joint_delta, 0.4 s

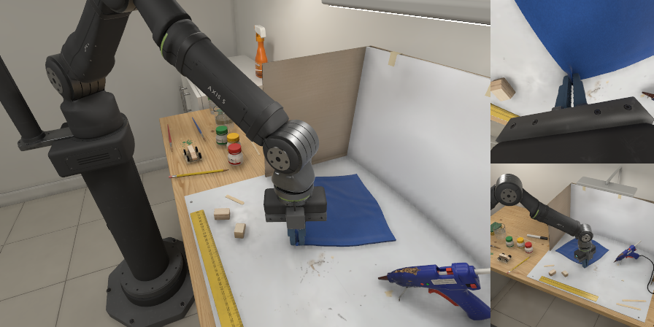R joints 55 64 60 3 52 59, 426 -567 15, 8 -4 -100, 90 -43 9, 7. Camera 229 -895 472, 23 79 -57, 94 -33 -6

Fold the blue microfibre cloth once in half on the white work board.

R487476487496502499495
